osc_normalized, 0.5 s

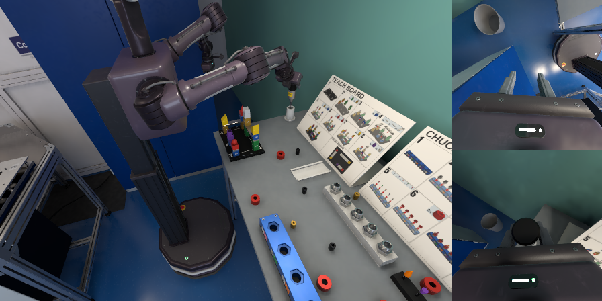R 700 151 195, 55 44 -71, 63 -78 0, 41. L 323 534 142, -1 0 -100, -43 -90 0, 46. Base. Camera 180 -795 707, 10 74 -66, 97 -22 -11

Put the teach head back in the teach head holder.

[0.002, -0.003, -0.079, 0.000, 0.000, 0.000, 0.98, 0.000, 0.000, 0.000, 0.000, 0.000, 0.000, 0.17, 0.000, 0.000, 0.000]
